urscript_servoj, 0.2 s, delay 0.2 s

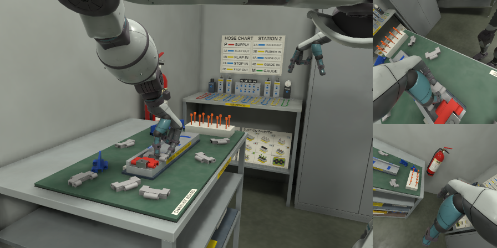R joints -60 69 77 135 73 -65 28, 418 -497 337, 0 0 -100, 100 0 0, 85, tips 21 -14 152, 22 129 153, 8 55 93. L joints 104 44 -123 102 101 -44 -41, 593 174 76, 0 30 -95, 0 95 30, 17, tips 21 -32 153, 23 -83 155, 9 -55 80. Torso joints 553. Base. Camera -131 793 424, 68 -69 -25, -71 -71 2
servoj([-1.0452, 1.2105, 1.3452, 2.3603, 1.2688, -1.1426, 0.4829]) # right
rq_move(72) # right
set_thumb([0.021, -0.014, 0.152]) # right
set_index([0.022, 0.129, 0.153]) # right
set_middle([0.008, 0.055, 0.093]) # right
servoj([1.8142, 0.7658, -2.1478, 1.7737, 1.7604, -0.7628, -0.7137]) # left
rq_move(219) # left
set_thumb([0.021, -0.032, 0.153]) # left
set_index([0.023, -0.083, 0.155]) # left
set_middle([0.009, -0.055, 0.080]) # left
set_torso([0.553])
set_base([0.000, 0.000, 0.0000])

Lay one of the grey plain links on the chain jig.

servoj([-1.0429, 1.2089, 1.3481, 2.3608, 1.2711, -1.1423, 0.4814]) # right
set_index([0.022, 0.130, 0.153]) # right
servoj([1.8306, 0.7533, -2.1522, 1.7884, 1.6578, -0.8455, -0.6187]) # left
rq_move(222) # left
set_thumb([0.021, -0.034, 0.153]) # left
set_middle([0.009, -0.055, 0.088]) # left
set_torso([0.552])
set_base([0.000, 0.000, 0.0003])
